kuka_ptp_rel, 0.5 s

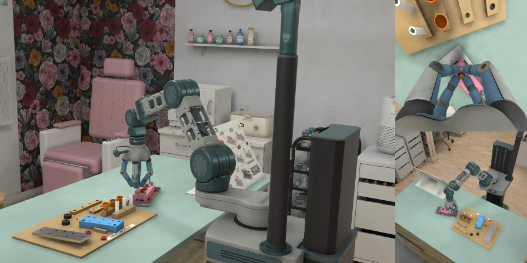R joints -4 22 30 91 0 58 43, 631 -122 930, 0 0 -100, 49 -87 0, 17, tips 0 -18 157, 18 0 157, 0 18 157, -18 0 157. Torso joints 593. Base. Camera -502 1385 1522, 49 -85 -20, -86 -50 3

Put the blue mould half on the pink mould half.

PTP_REL {A1 0.36, A2 -0.37, A3 -2.35, A4 -1.91, A5 -0.02, A6 4.26, A7 0.03}
